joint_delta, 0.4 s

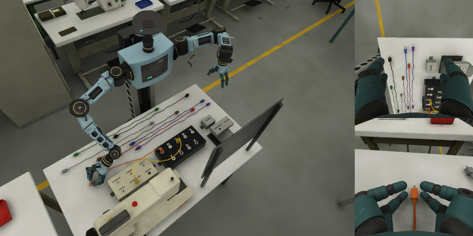R joints 77 80 -115 95 23 -79 -143, 400 -647 36, 11 -86 -50, -99 -13 0, 20, tips 19 -19 109, 19 18 108, -19 21 131, -19 -21 131. L joints 106 77 -82 121 -74 109 46, 372 308 276, 0 0 -100, 100 0 0, 112, tips 19 66 131, 19 -66 131, -19 -66 131, -19 66 131. Torso joints 675. Base. Camera 969 -558 1306, -41 38 -83, 61 79 6

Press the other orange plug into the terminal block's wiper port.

R492491497490500506510501t500500500i500500501m500500500r500499500 B500500500
